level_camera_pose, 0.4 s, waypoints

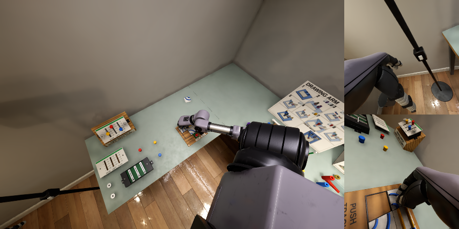R 78 854 343, -2 100 0, -98 -2 21, 0, tips 15 37 124, 21 52 126, 5 53 125, -12 43 56, -28 40 51. L -589 669 -205, 0 100 0, 86 0 -52, 96, tips 15 12 123, 26 -105 124, 5 -106 125, -16 -106 122, -40 -102 103. Base. Camera 882, 0 88 47, 100 0 0
R520714336498600500402498521000t500500500i500500500m500500500r500500500l500500500 L353667199500600500586500448096t500500500i500500500m500500500r500500500l500500500 B500500500

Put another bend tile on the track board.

R520714336498600500402498521012t500494500i501508500m500504500
